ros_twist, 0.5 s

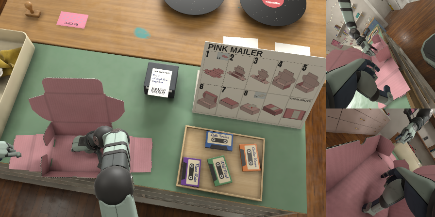R 503 18 12, 1 1 -100, 9 100 1, 57, tips 14 -8 102, 13 84 105, 5 37 62, -8 34 55. L 463 261 70, 1 -8 -100, -15 99 -8, 30, tips 13 -11 92, 13 -71 95, 5 -36 63, -9 -34 56. Base. Camera 224 -263 1100, 38 0 -92, 1 -100 1

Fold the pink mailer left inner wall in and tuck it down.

right_twist: {linear: {x: 0.000, y: 0.000, z: 0.000}, angular: {x: 0.00, y: 0.00, z: 0.00}}
right_gripper: {position: 0.042}
right_thumb: {thumb_x: 0.000, thumb_y: 0.000, thumb_z: 0.000}
right_index: {index_x: 0.000, index_y: 0.000, index_z: 0.000}
right_middle: {middle_x: 0.000, middle_y: 0.000, middle_z: 0.000}
right_ring: {ring_x: 0.000, ring_y: 0.000, ring_z: 0.000}
left_twist: {linear: {x: -0.013, y: 0.037, z: -0.107}, angular: {x: -0.07, y: -0.01, z: 0.39}}
left_gripper: {position: 0.020}
left_thumb: {thumb_x: 0.000, thumb_y: -0.002, thumb_z: 0.000}
left_index: {index_x: 0.003, index_y: 0.016, index_z: -0.003}
left_middle: {middle_x: 0.000, middle_y: 0.000, middle_z: -0.002}
left_ring: {ring_x: 0.000, ring_y: 0.000, ring_z: 0.000}
cmd_vel: {linear: {x: 0.000, y: 0.000}, angular: {z: 0.000}}
